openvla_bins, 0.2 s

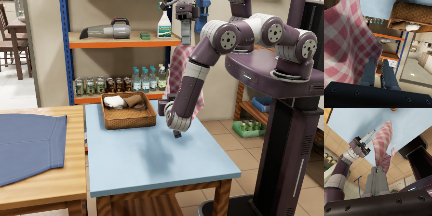R 87 -238 1086, 3 99 16, 34 -16 93, 2. L 22 -32 1146, -14 -31 94, -99 2 -14, 18. Base. Camera 1398, 3 -92 -40

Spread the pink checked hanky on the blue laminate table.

128 128 128 128 128 128 8 128 128 128 128 128 128 16 128 128 128
